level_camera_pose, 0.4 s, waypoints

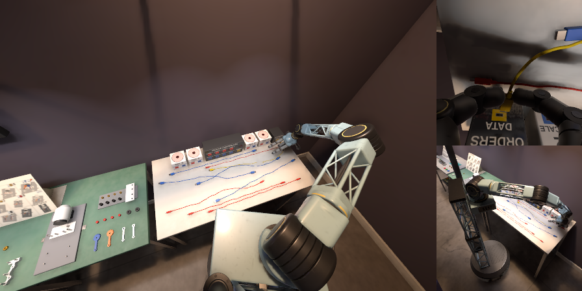R 554 1041 790, -14 97 22, -91 -4 -42, 8, tips 0 -18 158, 30 126 156, 0 14 161, -30 126 156. Base. Head 6 53. Camera 1992, 0 80 61, 100 0 0
R638760447486597522409496458008t500500500i500500500m500500500r500500500 B500500500 E500500

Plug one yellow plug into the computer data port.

R638766452484596521413497451000t500518488i500501499m500471479
